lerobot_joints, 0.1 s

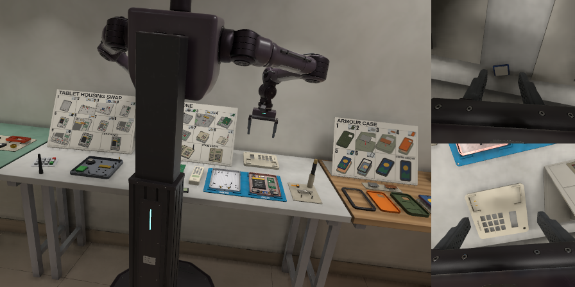R joints 69 64 -85 99 -77 -12 124, 441 -324 953, 0 0 -100, 0 100 0, 110. L joints 75 37 -118 70 -50 1 140, 508 277 820, 1 -1 -100, -24 97 -2, 50. Torso joints 858. Base. Camera -1003 -325 1400, 93 14 -34, 18 -98 9
{"right_j1.pos": 68.5, "right_j2.pos": 63.8, "right_j3.pos": -85.4, "right_j4.pos": 99.3, "right_j5.pos": -76.7, "right_j6.pos": -11.7, "right_j7.pos": 123.8, "right_grip.pos": 100, "left_j1.pos": 75.0, "left_j2.pos": 37.5, "left_j3.pos": -118.3, "left_j4.pos": 70.2, "left_j5.pos": -49.6, "left_j6.pos": 0.7, "left_j7.pos": 139.9, "left_grip.pos": 46, "t1.pos": 857.9, "forward.pos": 0.0, "left.pos": 0.0, "turn_left.pos": 0.0}

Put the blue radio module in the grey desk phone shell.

{"right_j1.pos": 68.5, "right_j2.pos": 63.8, "right_j3.pos": -85.5, "right_j4.pos": 99.3, "right_j5.pos": -76.7, "right_j6.pos": -11.7, "right_j7.pos": 123.8, "right_grip.pos": 100, "left_j1.pos": 74.0, "left_j2.pos": 37.0, "left_j3.pos": -117.9, "left_j4.pos": 69.0, "left_j5.pos": -49.1, "left_j6.pos": 0.6, "left_j7.pos": 140.8, "left_grip.pos": 46, "t1.pos": 857.9, "forward.pos": -0.2, "left.pos": 0.0, "turn_left.pos": 0.0}
